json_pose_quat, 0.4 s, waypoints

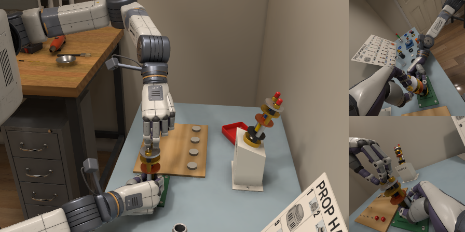R 539 -107 864, 5 93 -36, 99 -1 12, 8, tips 22 30 124, 17 63 125, 6 43 72, -10 40 65, -21 39 58. L 540 -80 966, 0 -1 -100, -22 98 -1, 16, tips 15 -31 124, 24 -63 125, 6 -63 125, -10 -41 65, -22 -39 60. Base. Camera 677 -840 1475, -9 86 -50, 99 11 1
{"right": {"position": [0.539, -0.107, 0.864], "rotation": [0.362, -0.560, -0.603, -0.437], "gripper": 0.008, "thumb": [0.022, 0.030, 0.124], "index": [0.017, 0.063, 0.125], "middle": [0.006, 0.043, 0.072], "ring": [-0.010, 0.040, 0.065], "little": [-0.021, 0.039, 0.058]}, "left": {"position": [0.540, -0.080, 0.966], "rotation": [0.001, -0.109, 0.994, -0.006], "gripper": 0.016, "thumb": [0.015, -0.031, 0.124], "index": [0.024, -0.063, 0.125], "middle": [0.006, -0.063, 0.125], "ring": [-0.010, -0.041, 0.065], "little": [-0.022, -0.039, 0.060]}, "base": [0.000, 0.000, 0.000]}

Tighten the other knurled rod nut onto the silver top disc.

{"right": {"position": [0.539, -0.106, 0.851], "rotation": [0.364, -0.566, -0.604, -0.426], "thumb": [0.015, 0.030, 0.124], "index": [0.015, 0.063, 0.125], "ring": [-0.010, 0.040, 0.064]}, "left": {"position": [0.541, -0.082, 0.963], "rotation": [0.002, -0.380, 0.925, -0.011], "gripper": 0.009, "thumb": [0.015, -0.035, 0.124], "index": [0.024, -0.057, 0.125], "middle": [0.006, -0.059, 0.125], "ring": [-0.010, -0.040, 0.065], "little": [-0.021, -0.039, 0.060]}}
